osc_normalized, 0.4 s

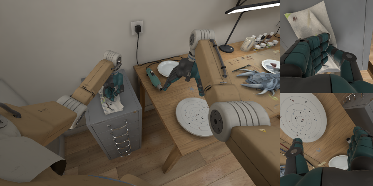R 639 24 164, 0 0 -100, 0 100 0, 156, tips 0 -96 181, 43 93 184, 14 93 184, -14 93 184, -43 93 184. L 540 430 23, -7 11 -99, 49 -86 -13, 0, tips 0 13 180, 43 -5 184, 14 -5 184, -14 -5 184, -43 -5 184. Camera 97 37 678, 60 27 -76, 42 -91 0

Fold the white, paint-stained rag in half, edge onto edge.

[0.000, 0.000, 0.000, 0.000, 0.000, 0.000, -1.00, 0.000, 0.000, 0.000, 0.000, 0.000, 0.000, 0.000, 0.000, 0.000, 0.000, 0.000, 0.000, 0.000, 0.000, 0.000, 0.021, -0.022, 0.017, 0.004, -0.010, 0.001, 1.00, 0.000, 0.080, 0.037, 0.000, -0.058, 0.014, 0.000, -0.058, 0.014, 0.000, -0.058, 0.014, 0.000, -0.058, 0.014]
